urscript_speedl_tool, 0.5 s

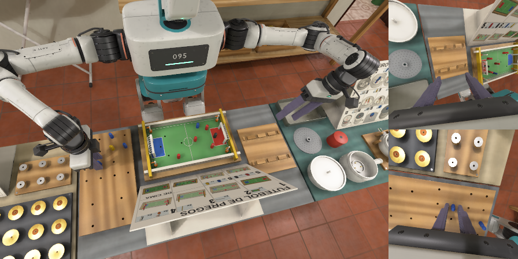R -288 722 225, 0 100 0, -23 0 97, 28. L 401 608 385, -33 94 -8, -92 -34 -22, 76. Base. Camera 747, 7 89 46, 100 -8 0

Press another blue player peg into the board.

speedl(in_tool([0.000, -0.001, 0.009, 0.00, 0.00, 0.00]), a=5) # right
rq_move(205) # right
speedl(in_tool([0.000, 0.000, 0.000, 0.00, 0.00, 0.00]), a=5) # left
rq_move(103) # left
set_base([0.000, 0.000, 0.000])
